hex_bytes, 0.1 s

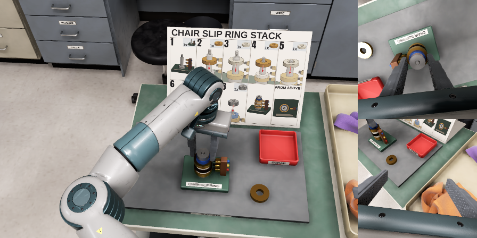R 418 822 458, -52 67 53, 82 23 52, 128. L 22 889 594, 0 100 0, -96 0 28, 43. Camera 1013, -4 78 63, 100 5 0

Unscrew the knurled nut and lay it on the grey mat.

800800800800800800000800800800800800800E1B
